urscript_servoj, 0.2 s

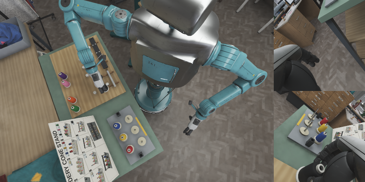R joints 97 96 -113 142 67 -41 9, 318 -285 160, 0 -1 -100, 75 66 -1, 29, tips 15 24 124, 22 69 126, 4 68 125. L joints -32 52 -8 128 7 -48 48, 294 325 -14, 0 0 -100, -100 0 0, 96, tips 15 12 123, 21 -106 124, 4 -106 125. Torso joints 357. Base. Camera 477 44 928, -27 -15 -95, -41 91 -3
servoj([1.6960, 1.6765, -1.9687, 2.4706, 1.1746, -0.7192, 0.1603]) # right
rq_move(178) # right
set_thumb([0.015, 0.024, 0.124]) # right
set_index([0.022, 0.069, 0.126]) # right
set_middle([0.004, 0.068, 0.125]) # right
servoj([-0.5524, 0.9135, -0.1362, 2.2338, 0.1186, -0.8396, 0.8374]) # left
rq_move(0) # left
set_thumb([0.015, 0.012, 0.123]) # left
set_index([0.021, -0.106, 0.124]) # left
set_middle([0.004, -0.106, 0.125]) # left
set_torso([0.357])
set_base([0.000, 0.000, 0.0000])

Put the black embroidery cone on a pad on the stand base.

servoj([1.7379, 1.4279, -2.0086, 2.4652, 0.9791, -0.7518, 0.5142]) # right
rq_move(217) # right
set_thumb([0.016, 0.037, 0.121]) # right
set_index([0.021, 0.060, 0.124]) # right
set_middle([0.004, 0.065, 0.124]) # right
servoj([-0.5487, 0.9093, -0.1419, 2.2241, 0.1169, -0.8325, 0.8355]) # left
set_torso([0.359])
set_base([0.000, 0.000, -0.0002])
